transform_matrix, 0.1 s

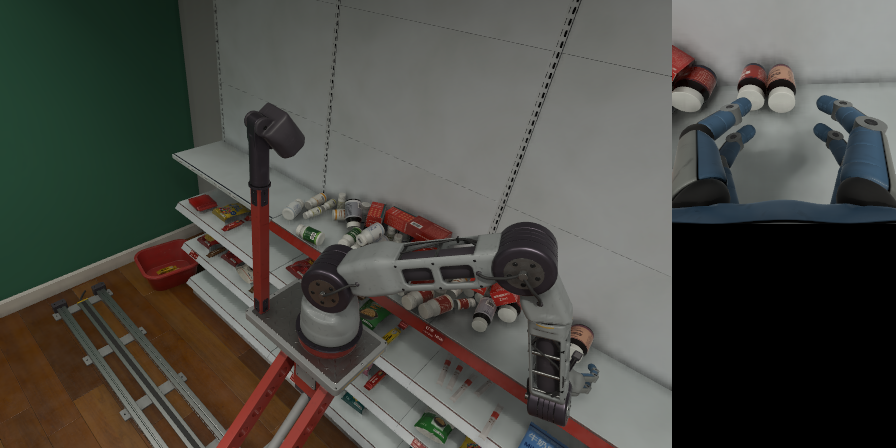R 594 -504 80, 95 0 -30, 0 -100 0, 72, tips 18 -44 147, 18 45 147, -18 45 147, -18 -45 147. Base. Camera -404 -471 952, 64 52 -56, 67 -73 9
matrix: 0.305 -0.002 0.952 0.594 0.001 -1.000 -0.003 -0.504 0.952 0.002 -0.305 0.080; gripper: 0.072; thumb: 0.018 -0.044 0.147; index: 0.018 0.045 0.147; middle: -0.018 0.045 0.147; ring: -0.018 -0.045 0.147
base: 0.000 0.000 0.000

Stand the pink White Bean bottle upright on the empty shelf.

matrix: 0.291 -0.002 0.957 0.610 -0.003 -1.000 -0.001 -0.504 0.957 -0.002 -0.291 0.070; gripper: 0.057; thumb: 0.018 -0.038 0.147; index: 0.018 0.035 0.147; middle: -0.018 0.035 0.147; ring: -0.018 -0.035 0.147
